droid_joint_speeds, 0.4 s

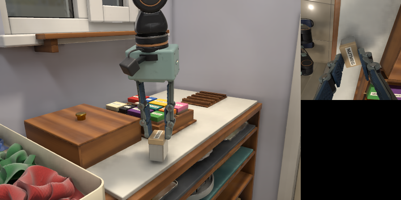R joints -37 32 0 103 -11 48 111, 434 264 868, 5 -13 -99, 92 40 0, 34. Torso joints 305. Camera 112 670 1080, 62 -74 -27, -77 -64 -3

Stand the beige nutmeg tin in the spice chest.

[0.20, -0.17, 0.03, -0.22, 0.01, 0.33, -0.46, 0.83, 0.000]
